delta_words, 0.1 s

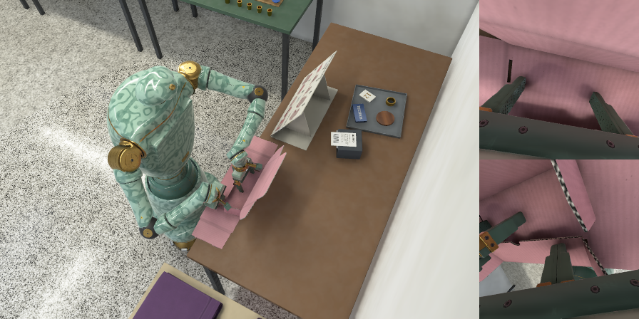R -204 1671 825, 19 92 35, -44 40 -80, 0. L -95 1699 919, 13 99 -7, -47 0 -88, 100. Base. Camera 1715, -6 85 52, 100 7 0

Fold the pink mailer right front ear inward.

R right 3 down 8 near 2 tipaway 0 open 5 L left 2 down 14 away 1 ccw 1 tipleft 1 open 1 B500500500
